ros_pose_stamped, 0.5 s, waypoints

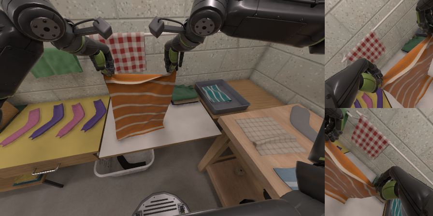R 501 -99 390, 14 3 -99, 97 20 14, 0, tips 15 46 122, 22 53 125, 4 55 125, -13 49 122, -27 52 110. L 502 130 391, 14 -2 -99, -97 19 -14, 0, tips 16 -44 122, 21 -58 125, 4 -57 125, -12 -53 122, -27 -55 109. Base. Head -8 45. Camera 104 -11 587, 70 -10 -71, -14 -99 0
right_pose: {position: {x: 0.5008, y: -0.0986, z: 0.3896}, orientation: {x: 0.628, y: 0.775, z: 0.054, w: 0.044}}
right_gripper: {position: 0.0000}
right_thumb: {thumb_x: 0.0148, thumb_y: 0.0461, thumb_z: 0.1215}
right_index: {index_x: 0.0217, index_y: 0.0528, index_z: 0.1248}
right_middle: {middle_x: 0.0039, middle_y: 0.0552, middle_z: 0.1247}
right_ring: {ring_x: -0.0127, ring_y: 0.0495, ring_z: 0.1219}
right_little: {little_x: -0.0272, little_y: 0.0515, little_z: 0.1096}
left_pose: {position: {x: 0.5020, y: 0.1298, z: 0.3907}, orientation: {x: -0.632, y: 0.771, z: -0.054, w: 0.047}}
left_gripper: {position: 0.0000}
left_thumb: {thumb_x: 0.0164, thumb_y: -0.0438, thumb_z: 0.1217}
left_index: {index_x: 0.0206, index_y: -0.0581, index_z: 0.1250}
left_middle: {middle_x: 0.0039, middle_y: -0.0572, middle_z: 0.1246}
left_ring: {ring_x: -0.0123, ring_y: -0.0532, ring_z: 0.1216}
left_little: {little_x: -0.0271, little_y: -0.0552, little_z: 0.1091}
base: {forward: 0.0000, left: 0.0000, turn_left: 0.000}
head: {pan: -0.139, tilt: 0.785}

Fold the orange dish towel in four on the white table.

right_pose: {position: {x: 0.4846, y: -0.0983, z: 0.4416}, orientation: {x: 0.628, y: 0.774, z: 0.063, w: 0.054}}
right_thumb: {thumb_x: 0.0169, thumb_y: 0.0566, thumb_z: 0.1172}
right_index: {index_x: 0.0204, index_y: 0.0431, index_z: 0.1208}
right_middle: {middle_x: 0.0038, middle_y: 0.0506, middle_z: 0.1228}
right_ring: {ring_x: -0.0127, ring_y: 0.0503, ring_z: 0.1219}
right_little: {little_x: -0.0273, little_y: 0.0524, little_z: 0.1096}
left_pose: {position: {x: 0.4859, y: 0.1301, z: 0.4427}, orientation: {x: -0.632, y: 0.770, z: -0.066, w: 0.058}}
left_gripper: {position: 0.0004}
left_thumb: {thumb_x: 0.0169, thumb_y: -0.0556, thumb_z: 0.1167}
left_index: {index_x: 0.0206, index_y: -0.0487, index_z: 0.1218}
left_middle: {middle_x: 0.0042, middle_y: -0.0531, middle_z: 0.1227}
left_ring: {ring_x: -0.0123, ring_y: -0.0536, ring_z: 0.1216}
left_little: {little_x: -0.0270, little_y: -0.0551, little_z: 0.1091}
base: {forward: 0.0003, left: -0.0003, turn_left: 0.000}
head: {pan: -0.142, tilt: 0.786}
